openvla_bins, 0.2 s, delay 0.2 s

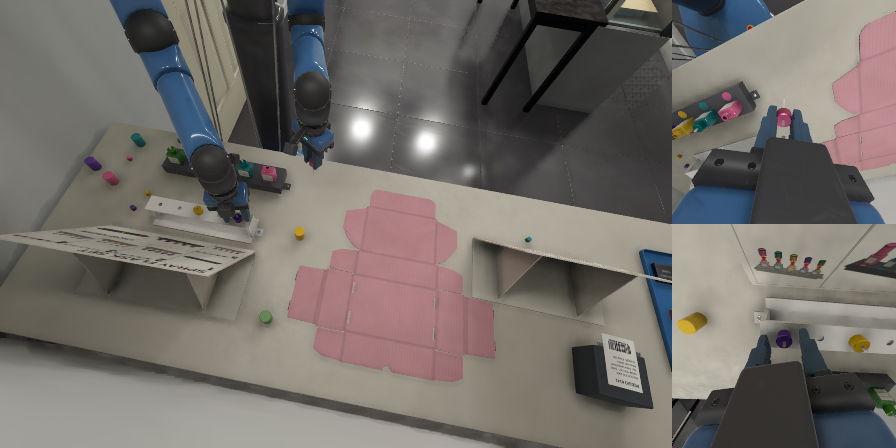R -264 -22 819, -6 44 90, -99 5 -9, 42. L -61 -170 822, -6 44 90, 73 63 -26, 21. Base. Camera 827, 6 -44 -90

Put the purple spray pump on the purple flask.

128 128 128 128 128 128 33 128 128 128 128 128 128 33 128 128 128
